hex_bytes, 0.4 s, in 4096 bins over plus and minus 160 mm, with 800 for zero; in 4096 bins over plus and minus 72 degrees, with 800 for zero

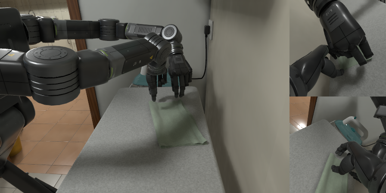R 9 320 704, 1 100 -1, -1 1 100, 44, tips 15 17 124, 23 76 125, 6 76 126, -10 40 66, -21 39 60. L 98 321 720, 1 100 -3, -13 3 99, 46, tips 15 -16 125, 24 -77 125, 6 -77 126, -10 -40 66, -21 -39 60. Camera 1254, -3 42 91, 100 7 0

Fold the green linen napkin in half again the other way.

82083C8068028037D18A98008008008008008008008008008008008008008008007F47F880D7F880082D857800800800800800800800800800800800800800800800
